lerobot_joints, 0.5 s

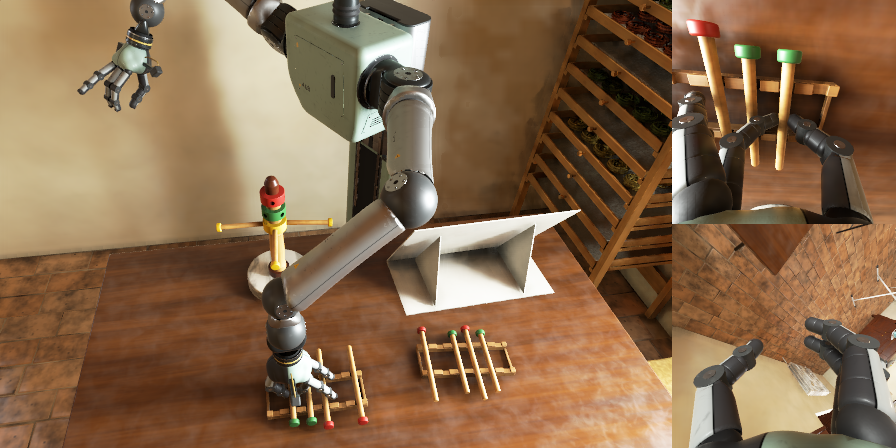R joints 146 58 -124 124 -73 5 135, 537 -294 403, 50 0 -87, 82 32 47, 48, tips 0 -34 145, 23 32 146, 0 31 147, -23 102 129. L joints 92 51 -126 75 -57 9 -93, 553 444 30, 0 0 -100, 86 -51 0, 6, tips 0 12 145, 23 -90 139, 0 -12 147, -23 -91 138. Torso joints 732. Base. Camera 832 913 1036, -47 -56 -68, -78 63 2
{"right_j1.pos": 146.2, "right_j2.pos": 57.5, "right_j3.pos": -123.6, "right_j4.pos": 124.4, "right_j5.pos": -73.2, "right_j6.pos": 5.4, "right_j7.pos": 135.2, "right_grip.pos": 38, "right_thumb_x.pos": 0.0, "right_thumb_y.pos": -33.8, "right_thumb_z.pos": 144.5, "right_index_x.pos": 23.0, "right_index_y.pos": 31.9, "right_index_z.pos": 146.4, "right_middle_x.pos": 0.0, "right_middle_y.pos": 31.4, "right_middle_z.pos": 146.9, "right_ring_x.pos": -23.0, "right_ring_y.pos": 102.2, "right_ring_z.pos": 129.1, "left_j1.pos": 92.0, "left_j2.pos": 50.8, "left_j3.pos": -125.6, "left_j4.pos": 75.4, "left_j5.pos": -57.1, "left_j6.pos": 9.2, "left_j7.pos": -93.5, "left_grip.pos": 5, "left_thumb_x.pos": 0.0, "left_thumb_y.pos": 12.4, "left_thumb_z.pos": 144.6, "left_index_x.pos": 23.0, "left_index_y.pos": -90.0, "left_index_z.pos": 139.2, "left_middle_x.pos": 0.0, "left_middle_y.pos": -11.8, "left_middle_z.pos": 146.6, "left_ring_x.pos": -23.0, "left_ring_y.pos": -91.0, "left_ring_z.pos": 138.4, "t1.pos": 732.2, "forward.pos": 0.0, "left.pos": 0.0, "turn_left.pos": 0.0}

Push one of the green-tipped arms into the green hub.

{"right_j1.pos": 146.2, "right_j2.pos": 57.5, "right_j3.pos": -123.6, "right_j4.pos": 124.3, "right_j5.pos": -73.2, "right_j6.pos": 5.4, "right_j7.pos": 135.2, "right_grip.pos": 38, "right_thumb_x.pos": 0.0, "right_thumb_y.pos": -33.6, "right_thumb_z.pos": 144.5, "right_index_x.pos": 23.0, "right_index_y.pos": 31.7, "right_index_z.pos": 147.1, "right_middle_x.pos": 0.0, "right_middle_y.pos": 31.8, "right_middle_z.pos": 147.0, "right_ring_x.pos": -23.0, "right_ring_y.pos": 102.3, "right_ring_z.pos": 129.0, "left_j1.pos": 97.4, "left_j2.pos": 53.3, "left_j3.pos": -124.6, "left_j4.pos": 79.4, "left_j5.pos": -62.4, "left_j6.pos": 9.3, "left_j7.pos": -93.3, "left_grip.pos": 0, "left_thumb_x.pos": 0.0, "left_thumb_y.pos": 3.0, "left_thumb_z.pos": 140.5, "left_index_x.pos": 23.0, "left_index_y.pos": -83.8, "left_index_z.pos": 143.1, "left_middle_x.pos": 0.0, "left_middle_y.pos": 3.6, "left_middle_z.pos": 139.6, "left_ring_x.pos": -23.0, "left_ring_y.pos": -84.2, "left_ring_z.pos": 142.9, "t1.pos": 732.2, "forward.pos": 0.1, "left.pos": 0.0, "turn_left.pos": 0.0}
